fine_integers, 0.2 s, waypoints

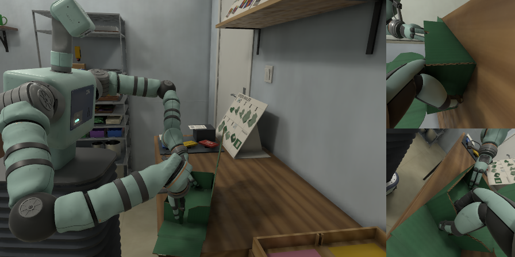R 449 -227 834, 7 0 -100, 4 100 0, 6, tips 13 28 105, 17 47 107, 1 46 105. L 499 -10 821, 61 -9 -79, 3 100 -8, 17, tips 12 -24 104, 17 -54 105, 3 -54 105. Camera 490 -896 1276, 0 96 -27, 100 1 2
44871,-22694,83405,552,30714,13,573,1323,2814,10458,1719,4716,10679,92,4578,10455,49906,-975,82059,60,24810,-1182,1746,1246,-2411,10443,1733,-5413,10490,331,-5421,10498

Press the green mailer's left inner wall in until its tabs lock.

44926,-22675,83377,548,30719,16,3824,1223,1014,10358,1719,6716,10479,192,6278,10455,50017,-906,81598,78,24613,-1201,1727,1256,-2395,10446,1730,-5403,10489,342,-5360,10475
